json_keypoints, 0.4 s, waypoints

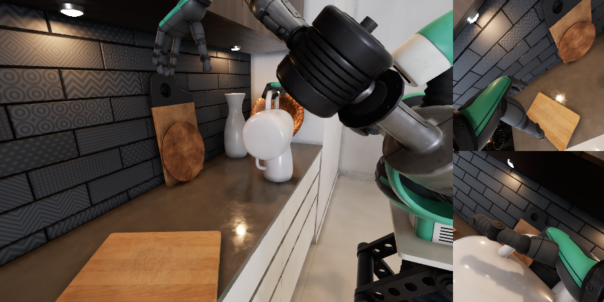R 533 -192 379, 53 28 -80, 76 25 59, 7, tips 122 16 48, 24 38 64, 5 38 67, -9 32 52, -30 27 52. L 538 261 508, 0 0 -100, -100 0 0, 96, tips 15 12 123, 21 -106 124, 4 -106 125, -13 -107 122, -28 -104 102. Camera 174 688 467, 51 -81 -28, -85 -52 -4
{"right": {"points": [469.4, -226.0, 475.2, 522.4, -195.2, 371.1, 542.9, -188.5, 387.1], "thumb": [121.9, 15.9, 47.5], "index": [23.7, 37.5, 63.8], "middle": [4.7, 37.9, 67.0], "ring": [-8.8, 31.8, 51.8], "little": [-30.0, 27.1, 52.1]}, "left": {"points": [538.8, 261.6, 627.9, 480.3, 261.4, 508.1, 596.3, 261.5, 507.7], "thumb": [15.1, 12.0, 123.1], "index": [21.1, -105.6, 124.2], "middle": [4.0, -106.2, 125.3], "ring": [-12.5, -106.9, 121.5], "little": [-28.1, -104.4, 102.2]}}

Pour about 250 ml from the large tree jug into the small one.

{"right": {"points": [468.4, -233.9, 484.1, 518.2, -201.7, 378.7, 541.4, -194.4, 396.1], "thumb": [122.4, 15.7, 47.7], "index": [23.5, 40.2, 60.6], "middle": [4.6, 40.7, 62.0], "ring": [-9.0, 33.2, 52.9], "little": [-29.9, 27.1, 52.8]}, "left": {"points": [536.2, 262.1, 628.8, 478.0, 261.8, 508.9, 594.0, 261.9, 508.7]}}
